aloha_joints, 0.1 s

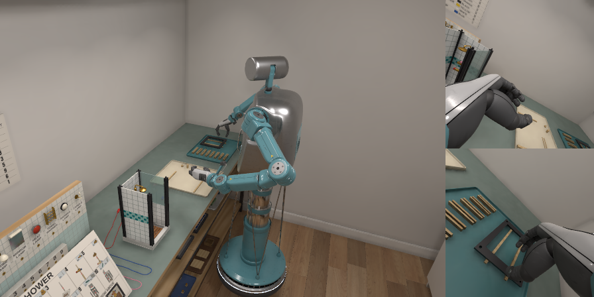R joints 62 75 -104 82 58 -10 36, 428 -506 92, 0 0 -100, 100 1 0, 46, tips 15 17 124, 22 78 125, 4 78 125. L joints -66 43 31 126 -18 25 141, 271 317 281, 37 -89 -26, -93 -38 0, 31, tips 15 -24 125, 21 -70 126, 4 -70 126. Torso joints 423. Base. Camera -259 1626 1125, 27 -85 -46, -94 -33 6
[-1.156, 0.759, 0.544, 2.193, -0.316, 0.442, 2.456, 0.32, 0.015, -0.024, 0.125, 0.021, -0.070, 0.126, 0.004, -0.070, 0.126, 1.078, 1.314, -1.807, 1.433, 1.011, -0.182, 0.624, 0.48, 0.015, 0.017, 0.124, 0.022, 0.078, 0.125, 0.004, 0.078, 0.125, 0.423, 0.000, 0.000, 0.000]

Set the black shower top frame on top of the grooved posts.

[-1.156, 0.760, 0.544, 2.193, -0.316, 0.442, 2.457, 0.32, 0.016, -0.024, 0.125, 0.021, -0.070, 0.126, 0.004, -0.070, 0.126, 1.056, 1.297, -1.799, 1.410, 0.996, -0.167, 0.638, 0.47, 0.016, 0.016, 0.124, 0.021, 0.076, 0.125, 0.004, 0.077, 0.125, 0.423, 0.000, 0.000, 0.000]
